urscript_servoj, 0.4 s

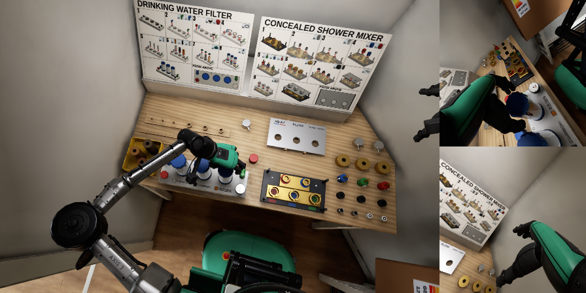R joints -30 138 48 94 94 -54 48, 585 -208 465, 20 0 -98, 98 0 20, 96, tips 15 -12 123, 21 106 124, 4 106 125, -13 107 122, -28 104 102. L joints 107 73 -117 109 123 -56 -63, 407 233 172, -1 1 -100, -10 99 1, 67, tips 15 -6 124, 24 -88 125, 7 -88 126, -10 -41 65, -21 -39 59. Torso joints 327. Base. Camera 204 191 1023, 30 9 -95, 25 -97 -1
servoj([-0.5300, 2.4043, 0.8439, 1.6442, 1.6434, -0.9360, 0.8426]) # right
rq_move(0) # right
set_thumb([0.015, -0.012, 0.123]) # right
set_index([0.021, 0.106, 0.124]) # right
set_middle([0.004, 0.106, 0.125]) # right
set_ring([-0.013, 0.107, 0.122]) # right
set_little([-0.028, 0.104, 0.102]) # right
servoj([1.8712, 1.2780, -2.0345, 1.8983, 2.1476, -0.9799, -1.1012]) # left
rq_move(78) # left
set_thumb([0.015, -0.006, 0.124]) # left
set_index([0.024, -0.088, 0.125]) # left
set_middle([0.007, -0.088, 0.126]) # left
set_ring([-0.010, -0.041, 0.065]) # left
set_little([-0.021, -0.039, 0.059]) # left
set_torso([0.327])
set_base([0.000, 0.000, 0.0000])

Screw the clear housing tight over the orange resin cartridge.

servoj([-0.5319, 2.4054, 0.8436, 1.6426, 1.6426, -0.9346, 0.8428]) # right
servoj([1.9113, 1.4628, -2.0733, 2.2040, 1.4681, -0.7371, -0.0015]) # left
rq_move(79) # left
set_ring([-0.010, -0.040, 0.066]) # left
set_base([0.000, 0.000, 0.0003])
